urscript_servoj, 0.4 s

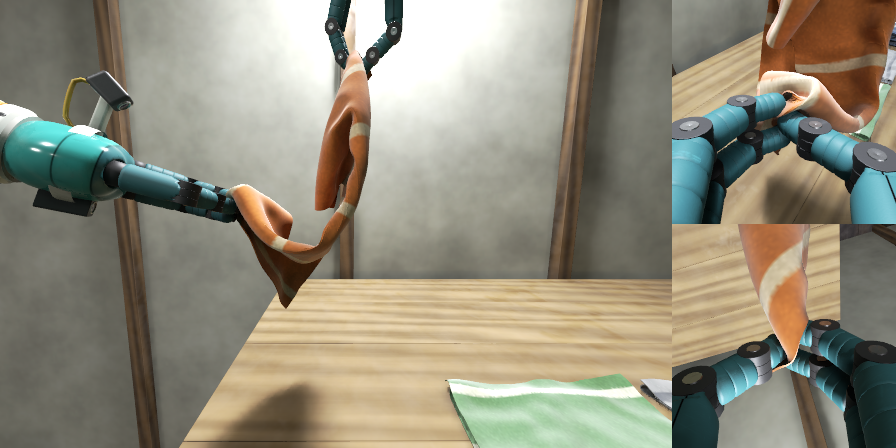R joints 152 34 -129 63 -30 73 139, 533 -33 1292, 33 9 -94, 17 97 15, 0, tips 0 -4 143, 12 6 145, -12 6 146. L joints 57 87 -52 128 -79 12 -101, 457 125 1102, 51 -80 -31, -84 -54 0, 0, tips 0 5 143, 12 -7 145, -12 -2 144. Torso joints 487. Base. Head 0 6. Camera 200 0 1108, 99 0 -11, 0 -100 0
servoj([2.6543, 0.5939, -2.2570, 1.1017, -0.5319, 1.2789, 2.4221]) # right
rq_move(255) # right
set_thumb([0.000, -0.004, 0.143]) # right
set_index([0.012, 0.006, 0.145]) # right
set_middle([-0.012, 0.006, 0.146]) # right
servoj([0.9987, 1.5170, -0.9127, 2.2301, -1.3855, 0.2150, -1.7638]) # left
rq_move(255) # left
set_thumb([0.000, 0.005, 0.143]) # left
set_index([0.012, -0.007, 0.145]) # left
set_middle([-0.012, -0.002, 0.144]) # left
set_torso([0.487])
set_base([0.000, 0.000, 0.0000])
set_head([-0.0015, 0.1062])

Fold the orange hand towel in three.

set_thumb([0.000, 0.003, 0.139]) # right
set_index([0.012, 0.000, 0.142]) # right
set_middle([-0.012, -0.002, 0.142]) # right
rq_move(223) # left
set_thumb([0.000, 0.016, 0.145]) # left
set_index([0.012, -0.016, 0.147]) # left
set_middle([-0.012, -0.015, 0.147]) # left
set_head([-0.0015, 0.1082])
